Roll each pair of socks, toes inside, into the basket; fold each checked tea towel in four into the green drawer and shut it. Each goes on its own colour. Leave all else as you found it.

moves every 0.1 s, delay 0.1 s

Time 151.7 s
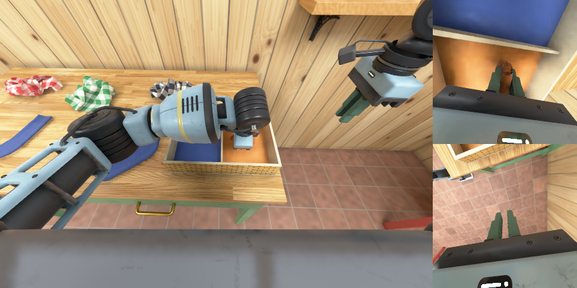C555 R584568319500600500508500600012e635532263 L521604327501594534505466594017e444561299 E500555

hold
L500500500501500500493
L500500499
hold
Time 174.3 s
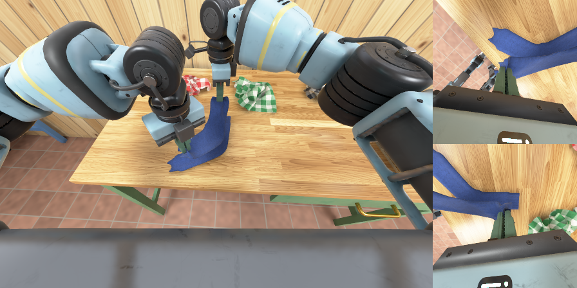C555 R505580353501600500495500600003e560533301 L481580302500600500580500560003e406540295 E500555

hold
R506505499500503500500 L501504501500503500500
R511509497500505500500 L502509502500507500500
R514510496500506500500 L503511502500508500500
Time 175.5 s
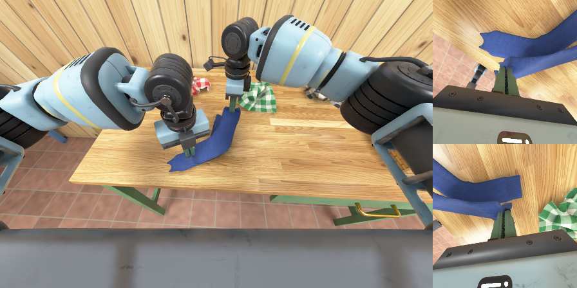C555 R516590351500600500514500599003e575539301 L482590305499600500592501539003e407545295 E500555

R490515507 L490514506
R488517508 L489516507
R489517507 L490517506
R490517506 L492518505501501500500
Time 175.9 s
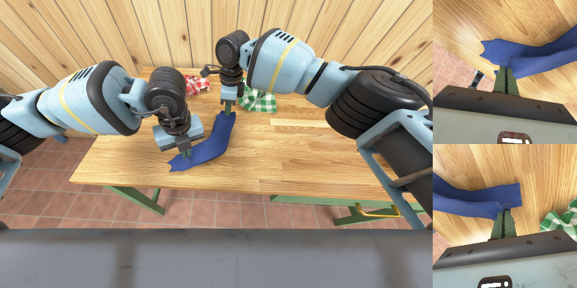C555 R512597354500600500514500599003e569543301 L479597308500600500592501539003e404549293 E500555

R492517506 L494518504
R494516505e490504500 L495516503
R496515503e493503500 L495513503
R498513502 L496512502
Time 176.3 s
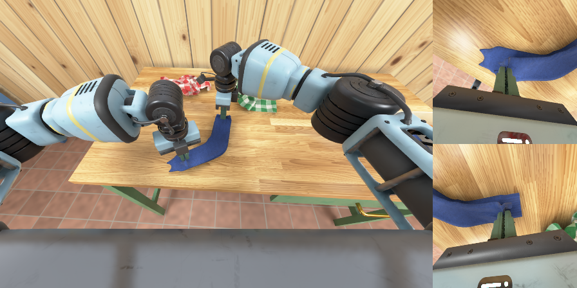C555 R509604356500600500514500599003e563545301 L476603309500600500592500539003e401552292 E500555

R498510501 L498511501
R499510500 L499511501
R500507500 L500509502
R500504500
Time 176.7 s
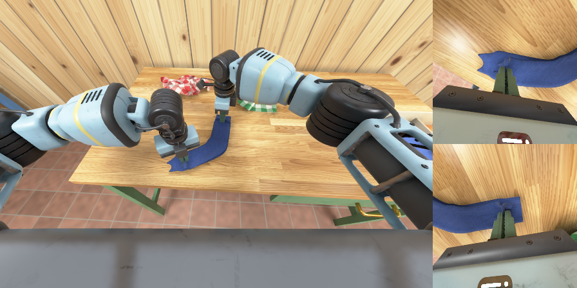C555 R508609356500600500514500599003e562548301 L475609310500600501592500539003e401555291 E500555

hold
L500500500
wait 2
R500502500 L500501501
R500503499
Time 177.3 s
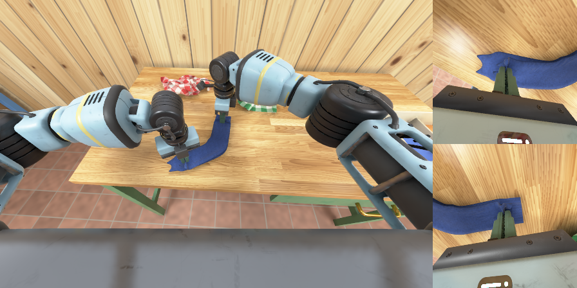C555 R508609356500600500514500599003e562549301 L475610310500600501592500539003e401555291 E500555

R500504499 L500502501
R500504499500500500514 L499502501500500500514
R501502500500500500505 L498501501499500500506
R501501502 L497500500500500500508
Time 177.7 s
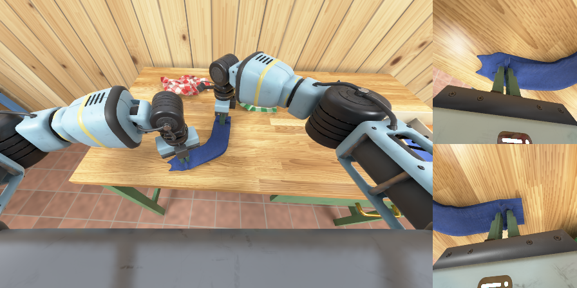C555 R508611356500600500514500599017e562549301 L475610311500600500592500539011e401556291 E500555

R501501503500501500494 L497500499500500500500
R500501503500500500510 L497500498500500500513
R501500503 L497500498
R501500503500500500506 L496500498500500500507
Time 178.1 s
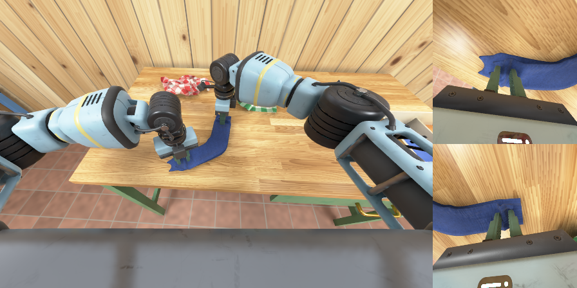C555 R509611357500600500514500599017e561549301 L473610310500600500592500539021e399556290 E500555

R501501503 L496501499
R500501503500500500506 L496500499500500500507
R500501503 L496500499
R500501503500500500506 L496500499500500500507
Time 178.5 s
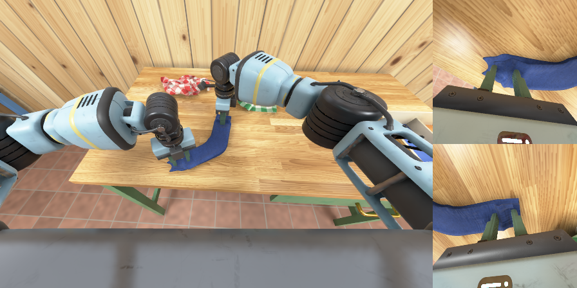C555 R509611358500600500514500599029e560549301 L472610309500600500592500539035e398556289 E500555

R501501503 L497501499
R500501503 L497501499
hold
R500499501
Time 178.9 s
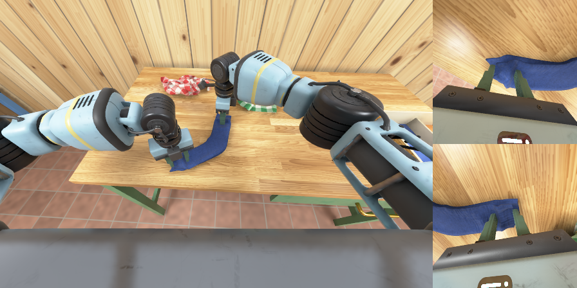C555 R509611359500600500514500599035e559549301 L470610309500600500592500539042e396556288 E500555

R500490501
R500480501
R499475500
R499476499 L500500499
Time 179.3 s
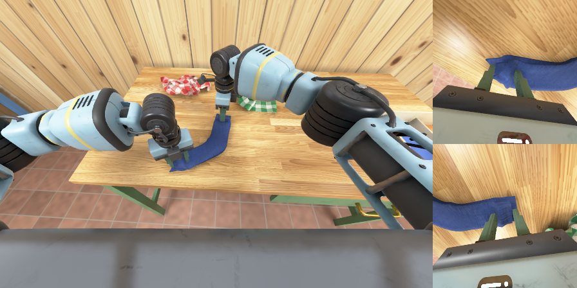C555 R509605360500600500514500599035e559547301 L470610309500600500592500539042e396556288 E500555

R499485499
hold
hold
hold
L500501501501500496500
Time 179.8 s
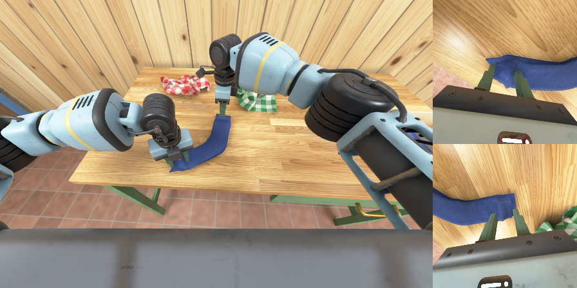C555 R509600359500600500514500599035e559544301 L470610309500600500592500539042e396556288 E500555

L500501501502500493500
L500501500502500495500
hold
hold
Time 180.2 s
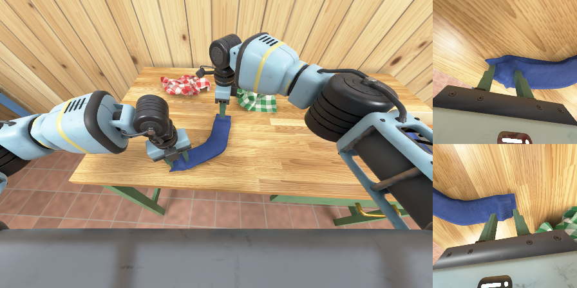C555 R509600359500600500514500599035e559544301 L470611309506600502592493539042e393557286 E500555

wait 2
L500501500
L500502500
L500503500
L500503500500500500494
R500500500 L501503501
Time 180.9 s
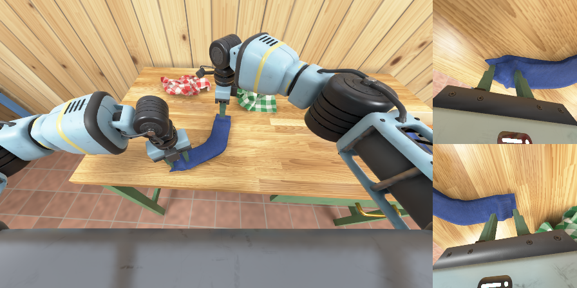C555 R509600359500600500514500599035e559544301 L470611309506600503592493539042e393557286 E500555

L502503501500500500493
L503503501
L503503501500500500495
L503503501
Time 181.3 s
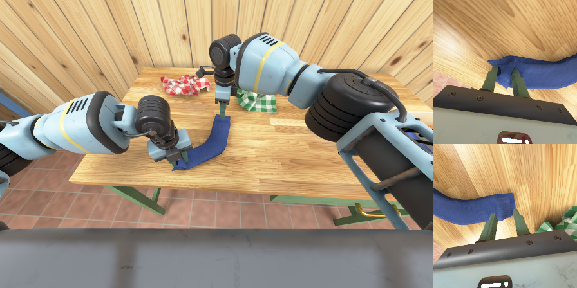C555 R509600359500600500514500599035e559544301 L471611309506600503592493539026e394557286 E500555

L502503501500500500494
L503503501
L502502501500500500495
L503503501
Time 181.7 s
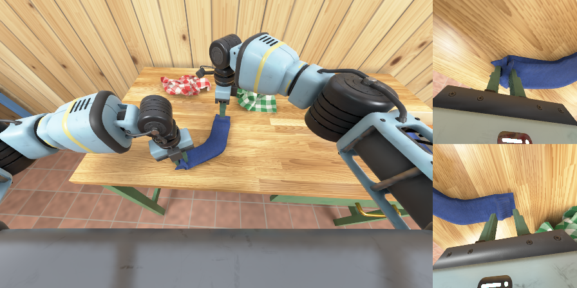C555 R509600359500600500514500599035e559544301 L472611310506600503592493539015e395557287 E500555

L502503501499500500495
L502503501
L502503501500500500497
L503503501
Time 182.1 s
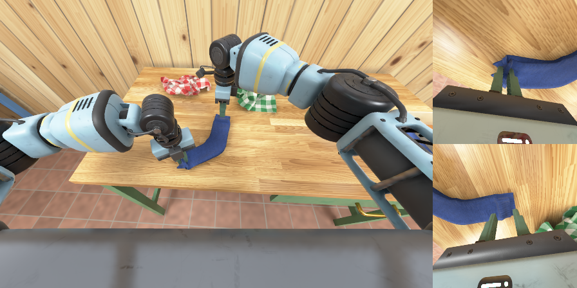C555 R509600359500600500514500599035e559544301 L473611310506600502592493539006e396557288 E500555

L502503501
L502503501
L503503501
hold
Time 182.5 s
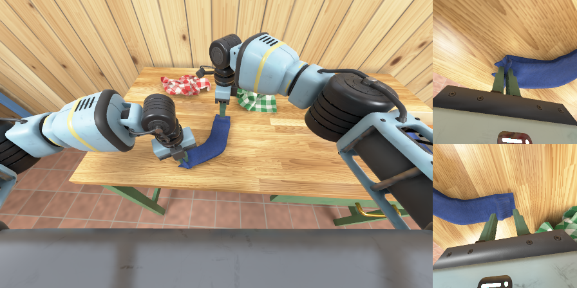C555 R509600359500600500514500599035e559544301 L474611311506600503592493539006e397557288 E500555

hold
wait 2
R500502501501500501500
R499504503502500503500
R498507504503499505500e511501500
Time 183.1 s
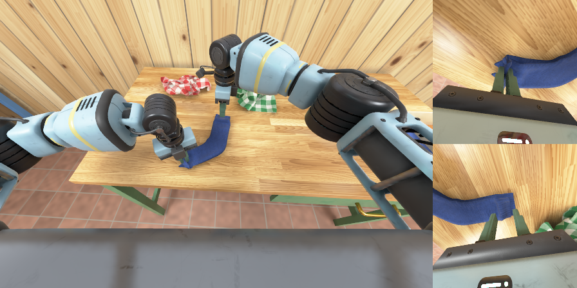C555 R509600359499600501514499599035e560544301 L475611311506600503592493539006e397557288 E500555

R497509505504499508500e516503500
R497510505505499510500e521506499
R496511504506499512500e525509498
R495511503507499514500e529511497
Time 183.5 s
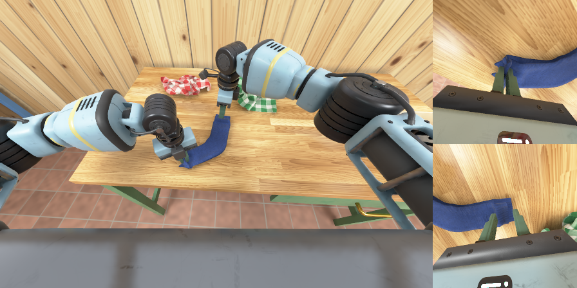C555 R507604361489599507513495599035e566546301 L475611311506600503592493539006e397558288 E500555

R494510501508499516500e532512496
R493507499508499518500e534512494
R493505495508499520500e537513491
R494501491508499521500e538513489
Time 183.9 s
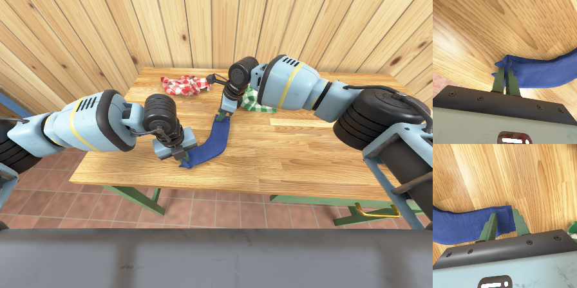C555 R505608362466592517514487598035e580551300 L475611311507600503592493539006e397558288 E500555

R495497487507500522500e539513486
R496492483507501523500e539513483
R498487479506501524500e539512481
R500482476505501524500e537510479
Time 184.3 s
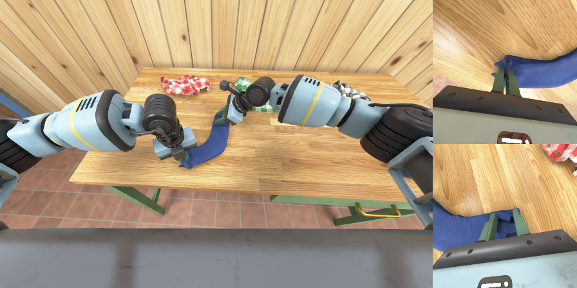C555 R502607356439574527519481596035e596557294 L475611311507600503592493539006e397558288 E500555

R502479473505502524500e536509478
R503475472505502523500e533507477
R506474470503502522500e530507476
R507472472503502521500e527504476
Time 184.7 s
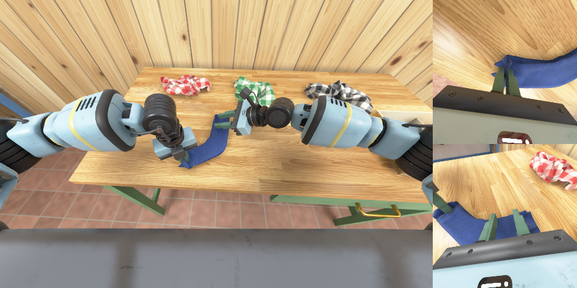C555 R503597344418546534529482594035e612560284 L475611311507600503592493539006e397557288 E500555

R508474473502502519500e524504478
R509474475502502517500e521503479
R509476477501502515500e518502481
R508478481501502513500e514500484
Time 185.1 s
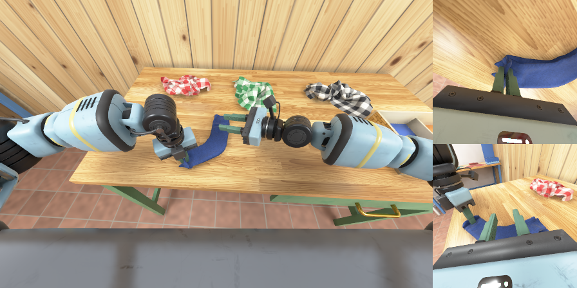C555 R507586333410520538537488592035e623561275 L475611311507600503592493539006e397558288 E500555

R506484484500502510500e510501487
R504487488501501508500e507500491
R502493492500500505500
R500497497500500502500
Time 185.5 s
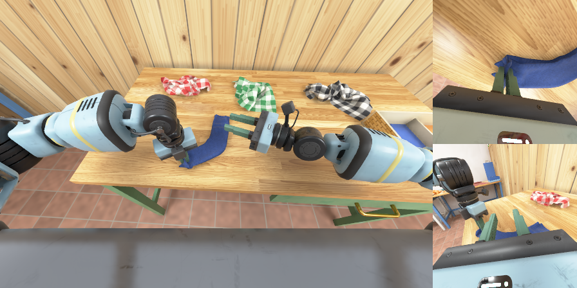C555 R510578326409505541541493591035e628561269 L475611311506600503592493539006e397558288 E500555

R500499500
hold
hold
L501498500
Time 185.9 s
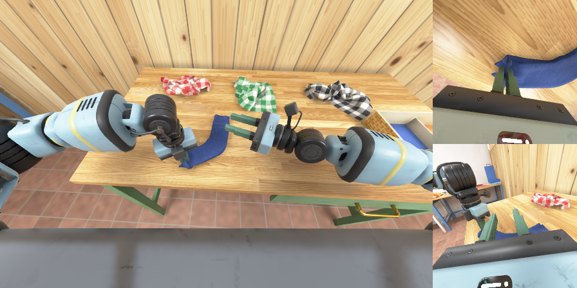C555 R511577325409503541541493591035e628562268 L475611311506600503592493539006e397558288 E500555

L503495501500499500500
L505489502499495501500
L506482503498491503500
L508477505498489504500
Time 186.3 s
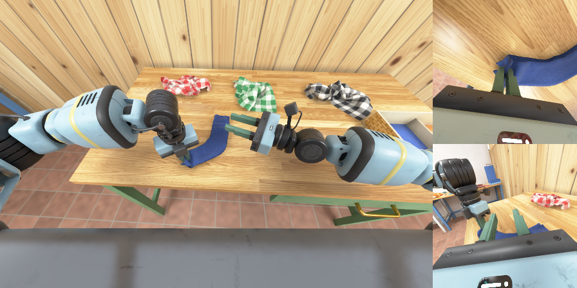C555 R511577325409503541541493591035e629561268 L476608311505600502590494543006e398557289 E500555

L510476507498488504500
L511477510498486503500
L512478513499485501500
L512480516500484500500
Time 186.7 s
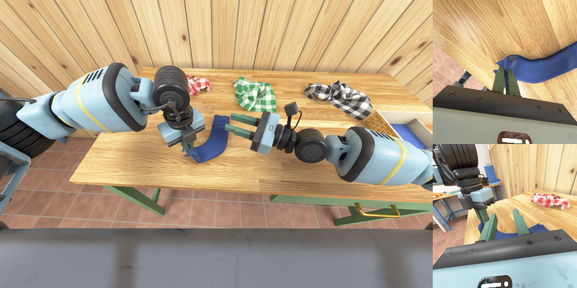C555 R511577325409503541541493591035e628561268 L480598315500600500580500560006e406552294 E500555

L511482518500484500500
L512484518500484500500
L513484517500483500500
L512484518500483500500
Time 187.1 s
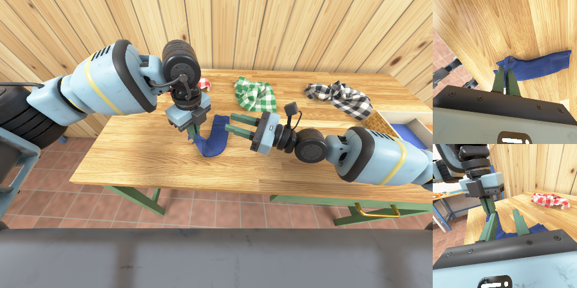C555 R511577325409503541541493591035e628561268 L486590323500600499563500578006e413547297 E500555

L512483519501483500500
L512482519501483500500
L512483516500485500500
L508489510500491500500
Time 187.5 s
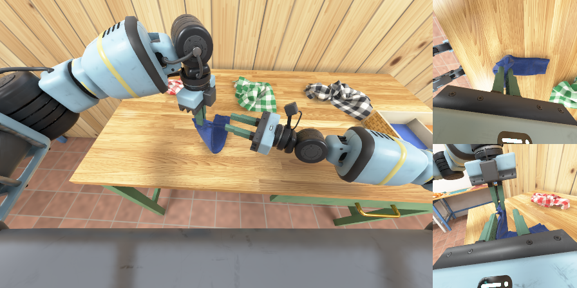C555 R511577325409503541541493591035e628561268 L491582330500600500541500591006e421543300 E500555

hold
hold
L499500500
hold
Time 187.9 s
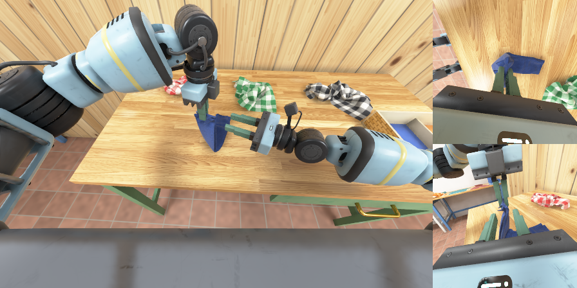C555 R511577325409503541541493591035e629561268 L492580332500600500536500593006e424541300 E500555

hold
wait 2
R493503503499499500500
R486505507498497501506
R482505509497496501500
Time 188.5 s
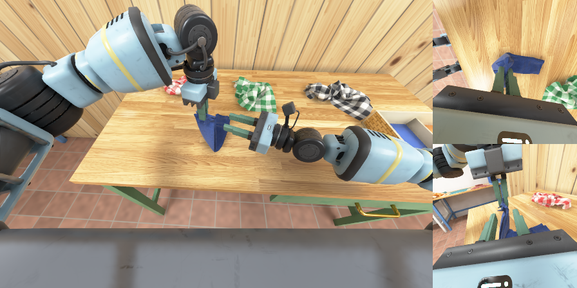C555 R508578326409504540540495591035e627562269 L492580332500600500536500593006e424541300 E500555

R482504509497497501500
R485503506e487497515
R487502505e489500511
R488501504e490505507
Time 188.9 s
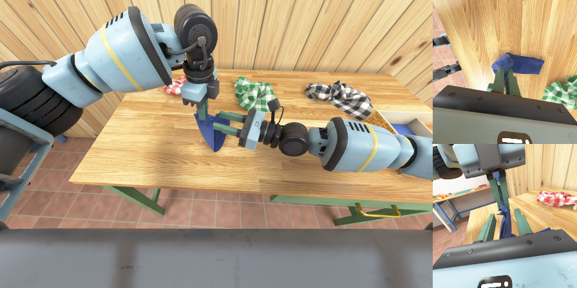C555 R501579329407504537537498593041e621558277 L492580332500600500536500593006e424541300 E500555

R488500504e491508505
R489501504e491509504
R491502503e492508504
R495501503e495504502
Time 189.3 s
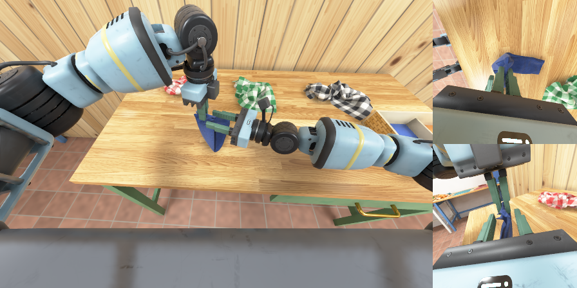C555 R496580331407503537537498593041e617562280 L492580332500600500536500593006e424541300 E500555

Re498502501
R500499501
hold
hold
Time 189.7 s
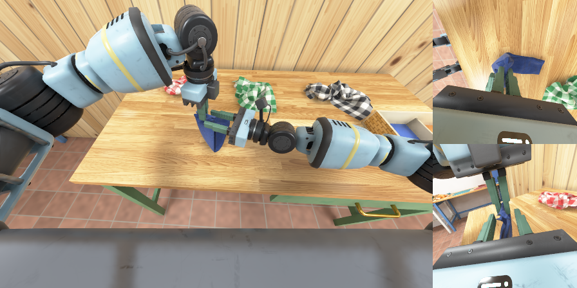C555 R495580331407504537537498593041e616563280 L492580332500600500536500593006e424541300 E500555

R500500500500500500490
hold
hold
hold
R500500500500500500490
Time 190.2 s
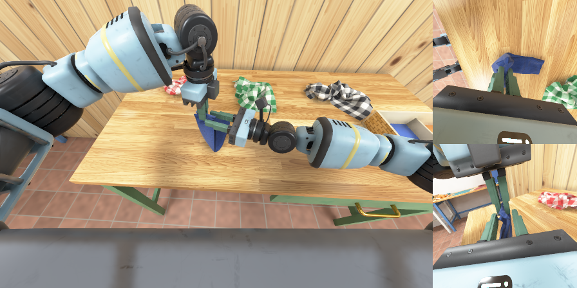C555 R495580331407504537537498593031e616563280 L492580332500600500536500593006e424541300 E500555

hold
hold
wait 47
R500500500500500500490
hold
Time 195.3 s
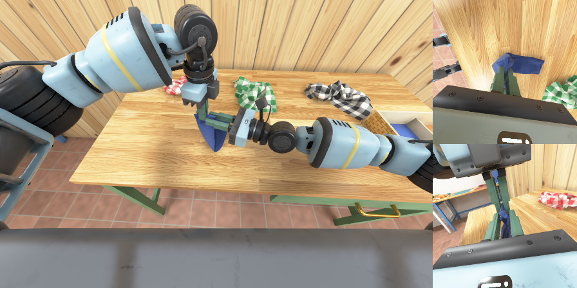C555 R495580331407504537537498593021e616563280 L492580332500600500536500593006e424541300 E500555

hold
R500500500500500500497
hold
R501500501500500500503
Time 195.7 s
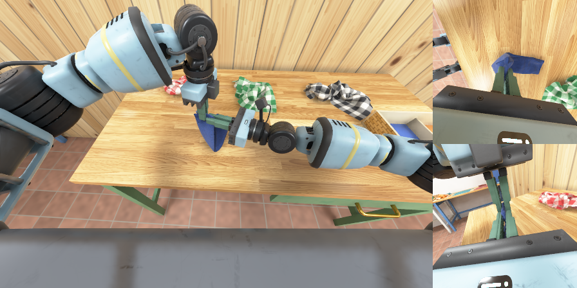C555 R495580331407504537537498593007e616563280 L492580332500600500536500593006e424541300 E500555

R501500501500500500495
hold
hold
hold
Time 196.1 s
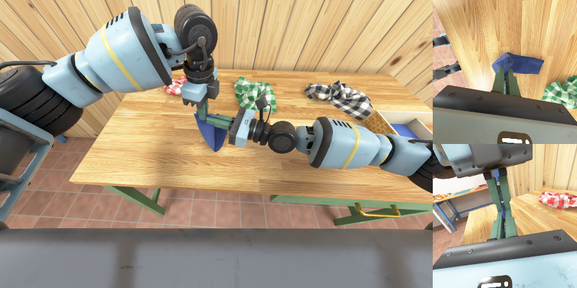C555 R495580331407504537537498593006e616563280 L492580332500600500536500593006e424541300 E500555

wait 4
L499500500500500500504
hold
hold
hold
L499501500499499501510
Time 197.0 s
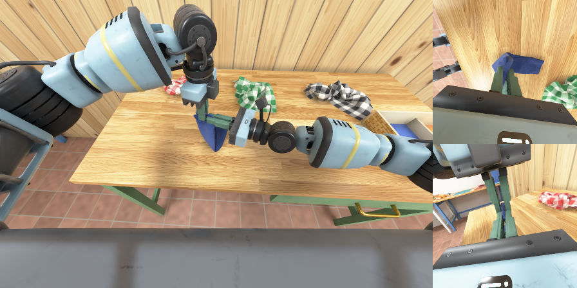C555 R495580331407504537537498593006e616563280 L492580332500600500536500593010e423541300 E500555

hold
L500501500500500500500
hold
L499499501500500500510e499495500
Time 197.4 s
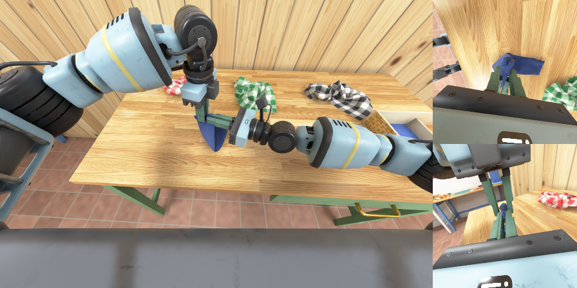C555 R496580331407504537537498593006e616563280 L492581332500600500536500593020e424541300 E500555

L499496501e499491500
L498492501500500500510e497490499
L496488501
L495484501500500500510
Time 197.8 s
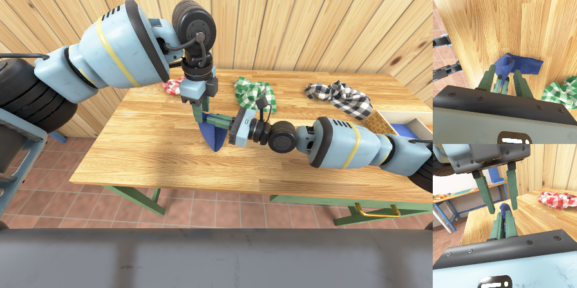C555 R496580331407504537537498593006e616563280 L491578333500600500536500593040e423539300 E500555

L494483502e496482498
L493482503500500500510e494479497
L491483503
L490485503500500500510
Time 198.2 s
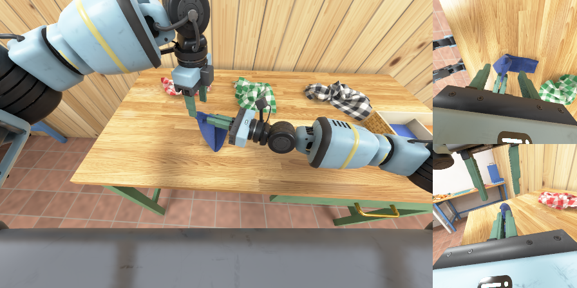C555 R495581332407504537537498593006e616563281 L488571334500600500536500593060e421532300 E500555

L490484504e493483497
L492488502e495482496
hold
hold
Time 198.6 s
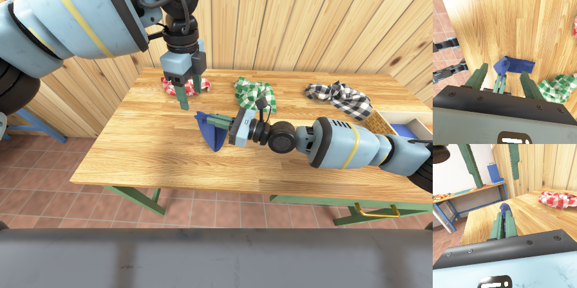C555 R495580331407504537537498593006e616563280 L484565335500600500536500593070e419526298 E500555

hold
R499500500514499495500
R499500500527499489500e500501500
R499500500532499487500
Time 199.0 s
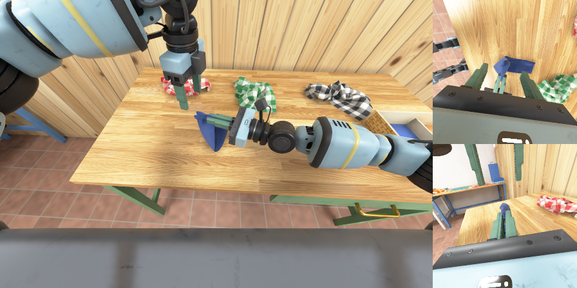C555 R495580332407503537536483592006e616563280 L484565335500600500536500593070e418526298 E500555

R500500499533499487500 L500500501
R500500499533498487500
R500500500532498487500e500499500 L500500500
R500500500532499487500e500499501
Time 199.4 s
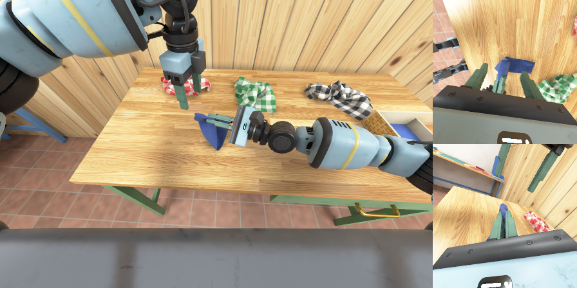C555 R495580331407503537526436572005e616564280 L484565335500600500536500593070e419526298 E500555

R499500499532499488500
R500500500533499487500
R500499500533499487500
R500500500532498487500
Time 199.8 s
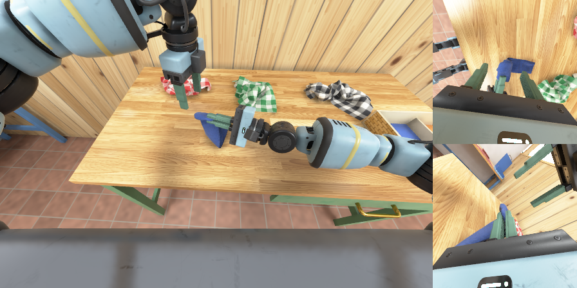C555 R495580331407503537510406533005e616563280 L484565335500600500536500593070e419525298 E500555

R500500500533498487500
R500500500533499487500e499500500
R500500500532499488500
R500499500532499487500e500498500
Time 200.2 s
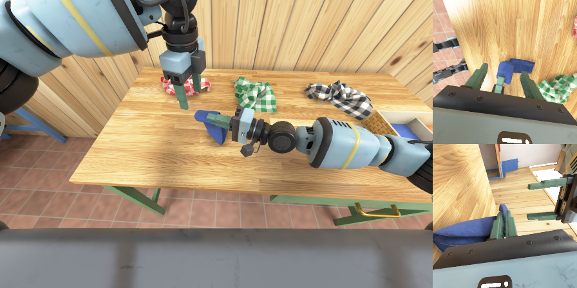C555 R495580331407503537491401485005e616563280 L484565335500600500536500593070e419526298 E500555

R500500501532499487500
R500500500532499487500
R500501500533499487500
R500500500533499487500e500499501
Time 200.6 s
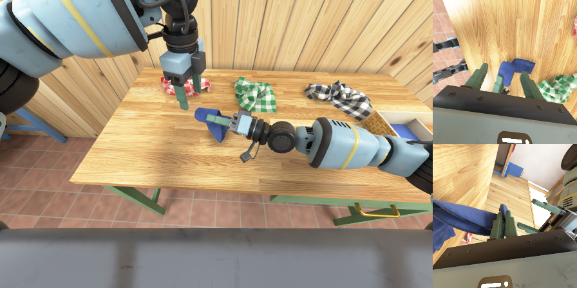C555 R495580332407503536474423442005e616564280 L484566335500600500536500593070e419526298 E500555

R500500500533499487500e500497502
R500500500532498487500e500499501
R500500500532498487500e500500500
R500500501533499487500e499500500
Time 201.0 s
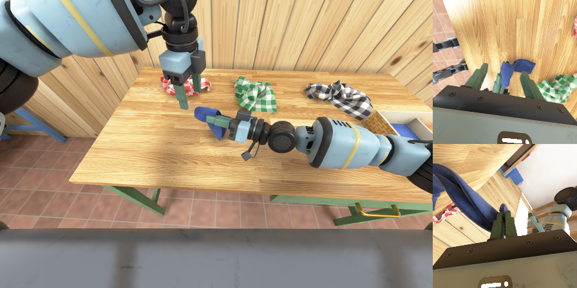C555 R495580331407504536465465413005e616563280 L484565335500600500536500593070e419525298 E500555

R499500500533499488500e499500500
R499500500532499488500e499499501
R500501500532499487500e500499501
R501500500532499487500e501498501
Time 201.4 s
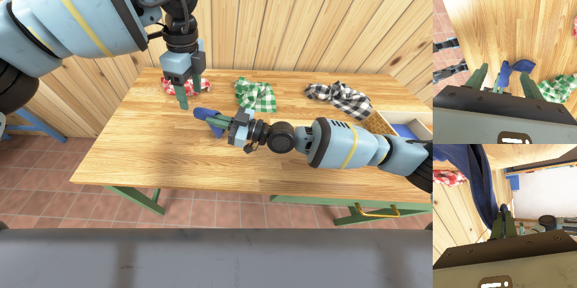C555 R495580332407503536465516408005e615563281 L484566335500600500536500593070e419525298 E500555

R501499501533499487500e500498500
R500499501533499487500e500498500
R500500501532499487500
R500501500532499487500
